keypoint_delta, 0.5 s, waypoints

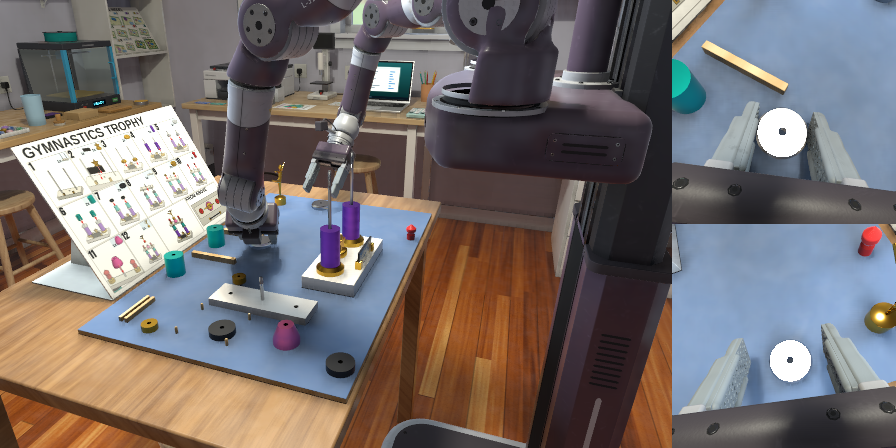R -39 411 1156, -36 71 -60, -87 -1 50, 68. L -159 432 921, 0 71 70, 100 0 0, 47. Base. Camera 471, 0 40 92, 100 0 0

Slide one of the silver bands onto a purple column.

R500500500 L524376457507500493528500505 B500500500
